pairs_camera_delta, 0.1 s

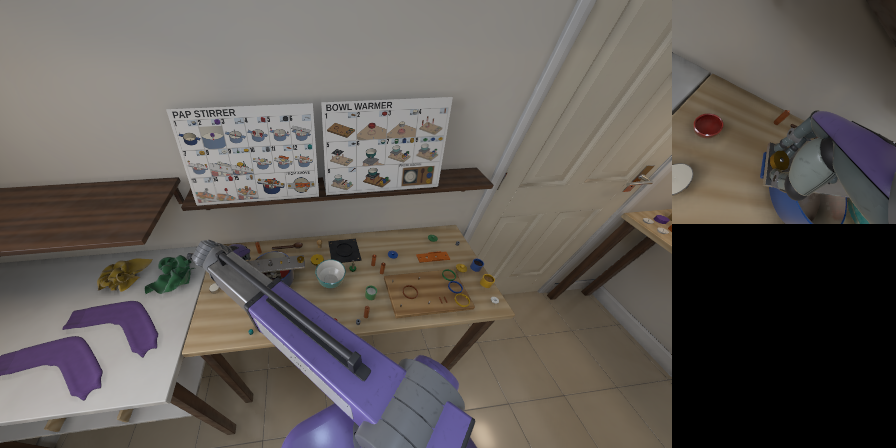R -369 157 976, 0 73 69, 22 -67 71, 22, tips 13 29 122, 25 65 123, 6 66 122, -8 29 68, -17 31 59. Base. Camera 892, 0 -73 -69

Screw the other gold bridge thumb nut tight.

position x=+0 y=+0 z=+0 grip=+9 thumb thumb_x=+1 thumb_y=-4 thumb_z=+0 index index_x=+0 index_y=+5 index_z=+0 middle middle_x=+0 middle_y=+5 middle_z=+1 ring ring_x=+0 ring_y=+0 ring_z=+3 little little_x=+0 little_y=+0 little_z=+4 | base forward=+0 left=+0 turn_left=+0.0
